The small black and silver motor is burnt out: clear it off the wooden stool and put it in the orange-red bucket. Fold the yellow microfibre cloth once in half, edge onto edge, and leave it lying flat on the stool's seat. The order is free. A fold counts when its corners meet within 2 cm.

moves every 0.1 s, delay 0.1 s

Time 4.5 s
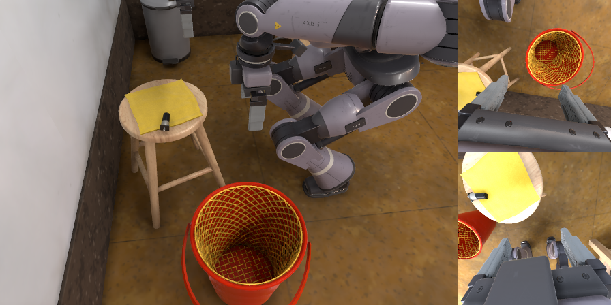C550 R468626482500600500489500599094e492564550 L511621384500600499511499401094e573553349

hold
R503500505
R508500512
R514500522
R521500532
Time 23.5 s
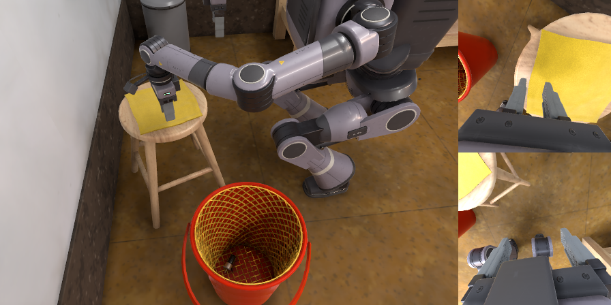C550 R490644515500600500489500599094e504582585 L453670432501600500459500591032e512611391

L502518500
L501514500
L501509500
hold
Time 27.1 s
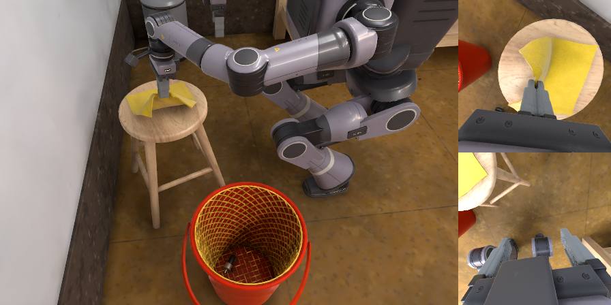C550 R490644515500600500489500599094e504582585 L449660444488599494458500591004e509606398

hold
hold
L497498507499500502500
L493496515498500504500
L488495524497501507500
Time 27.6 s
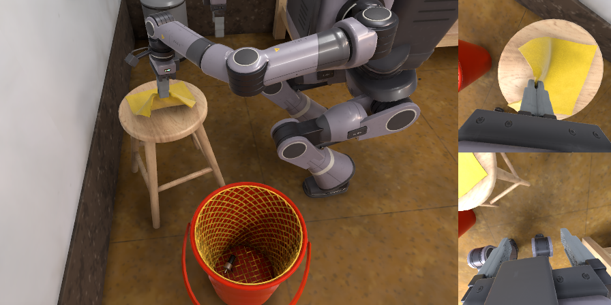C550 R490644515500600500489500599094e504582585 L449660445487599494458500591004e508605399

L485497530496501509500
L485504532496500509500
L486511531496500508500
L487517528497500507500
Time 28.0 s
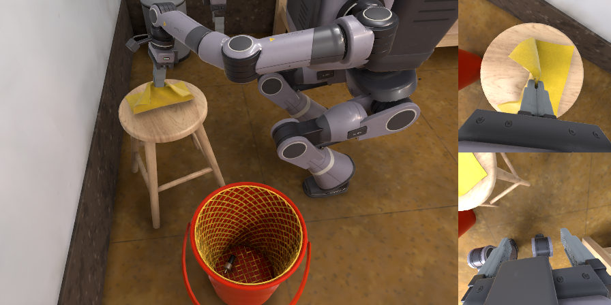C550 R490644515500600500489500599094e504582585 L443659457476597489459500591004e506605411

L489519525498500507500
L491520520498500505500
L492520517498501504500
L494517514
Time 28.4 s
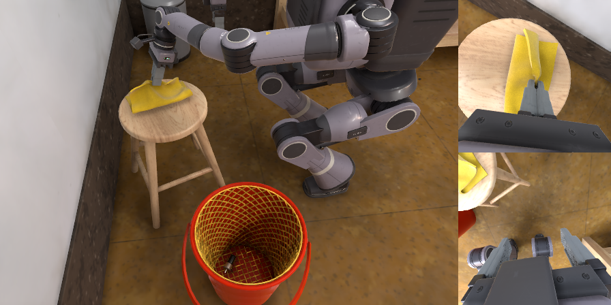C550 R490644515500600500489500599094e504582585 L439667467468594485458500591004e506608424

L496515510
L497512507
L498511505500500500515
L498507503
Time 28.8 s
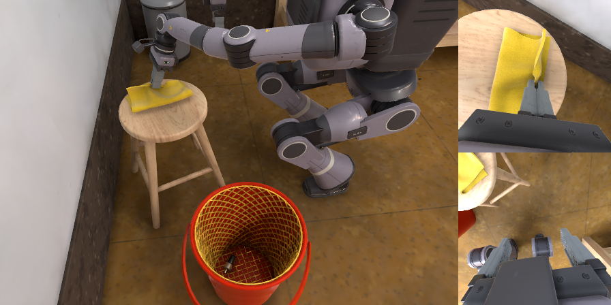C550 R490644515500600500489500599094e504582585 L437673472466593485459500591004e507611432

hold
L500500499
L501499500
L502493501
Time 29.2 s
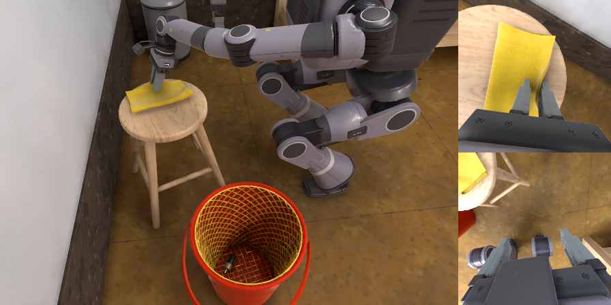C550 R490644515500600500489500599094e504582585 L436675473466593485459500591019e508612434

L504486502
L505480502
L506476501500500500534
L505468499e495482488
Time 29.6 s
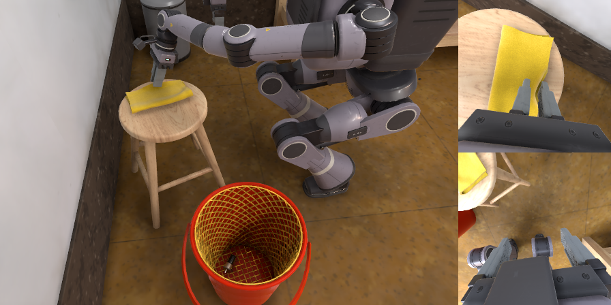C550 R490644515500600500489500599094e504582585 L438670473466593485459500591019e507610432

L503463497500499500540e496478489
L502462496500499500540
L501464496500500500540
L501472496500500500533
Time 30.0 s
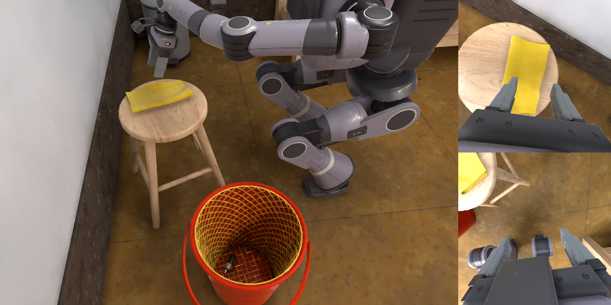C550 R490644515500600500489500599094e504582585 L439655472466593485458500591061e505602427

L500482498
L500492500
hold
hold
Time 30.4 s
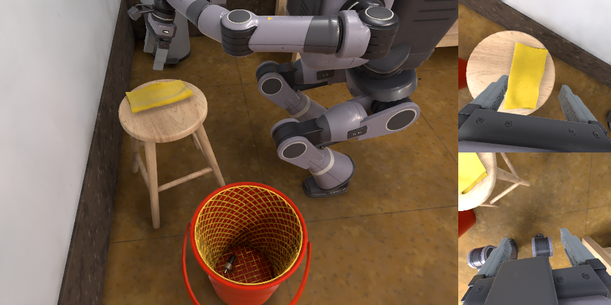C550 R490644515500600500489500599094e504582585 L439647471466593485458499591094e505598425

L500500500
hold
hold
hold
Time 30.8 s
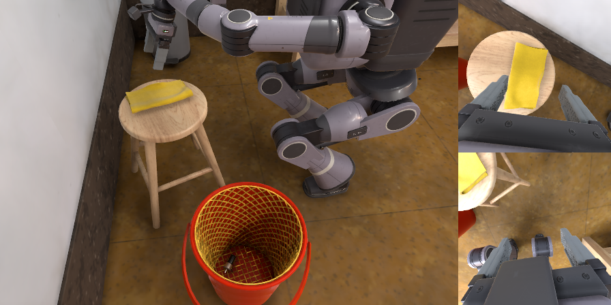C550 R490644515500600500489500599094e504582585 L439647471466593485458500591094e505598425

hold
hold
hold
hold
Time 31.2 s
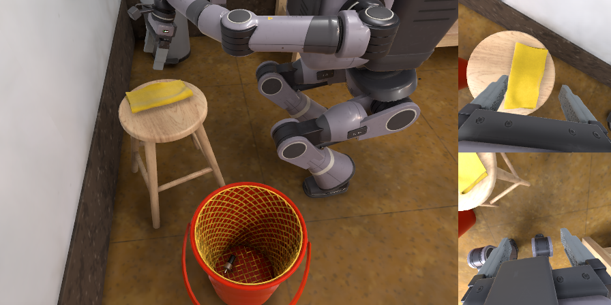C550 R490644515500600500489500599094e504582585 L439647471466593485458500591094e505598425

done
